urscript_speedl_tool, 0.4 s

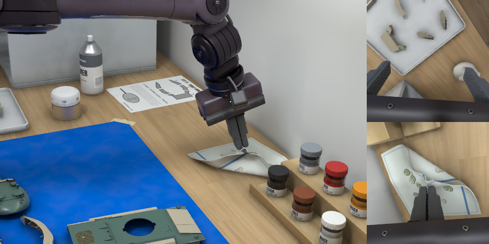R 123 526 982, 28 95 14, -91 31 -28, 1. L -499 390 1207, 0 100 0, -94 0 34, 110. Camera 581, 1 45 89, 100 -3 0

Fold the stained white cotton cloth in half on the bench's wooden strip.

speedl(in_tool([-0.047, 0.009, 0.000, 0.09, 0.40, -0.56]), a=5) # right
rq_move(254) # right
speedl(in_tool([-0.001, 0.001, 0.000, 0.00, 0.00, 0.00]), a=5) # left
rq_move(0) # left
